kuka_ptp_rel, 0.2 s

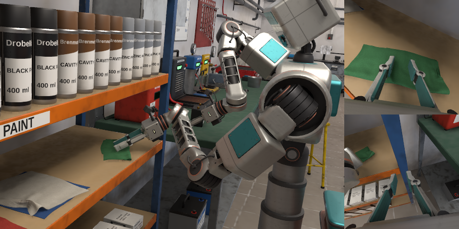R joints 124 4 -132 139 -164 100 119, 483 -111 996, 81 -7 -59, -9 -100 0, 26. L joints 40 -1 -49 89 12 -122 -71, 685 116 941, 76 43 -50, 50 -87 0, 39. Torso joints 308. Camera 71 1442 1424, 28 -93 -23, -95 -31 9

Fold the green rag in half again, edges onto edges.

L: PTP_REL {A1 -0.03, A2 0.16, A3 0.22, A4 0.06, A5 0.20, A6 0.41, A7 0.07}
L: GRIP(29.1)
